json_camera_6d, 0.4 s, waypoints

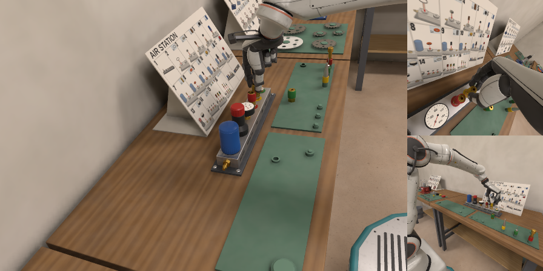R 164 -163 1060, 12 80 58, -17 -56 81, 16, tips 21 48 177, 34 85 178, 8 85 178, -15 61 79, -31 59 72. Base. Camera 598, -13 -80 -58
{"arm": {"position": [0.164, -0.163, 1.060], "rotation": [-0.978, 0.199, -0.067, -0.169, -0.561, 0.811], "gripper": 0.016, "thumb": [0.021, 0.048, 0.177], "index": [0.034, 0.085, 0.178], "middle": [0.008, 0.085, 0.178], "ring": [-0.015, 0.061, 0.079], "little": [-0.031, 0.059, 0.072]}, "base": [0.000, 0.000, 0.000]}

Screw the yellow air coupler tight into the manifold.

{"arm": {"position": [0.164, -0.163, 1.060], "rotation": [-0.985, 0.175, -0.009, -0.109, -0.573, 0.812], "gripper": 0.020, "thumb": [0.021, 0.046, 0.177], "index": [0.034, 0.087, 0.178], "middle": [0.008, 0.088, 0.178], "ring": [-0.014, 0.061, 0.079], "little": [-0.031, 0.059, 0.072]}, "base": [0.000, 0.000, 0.000]}
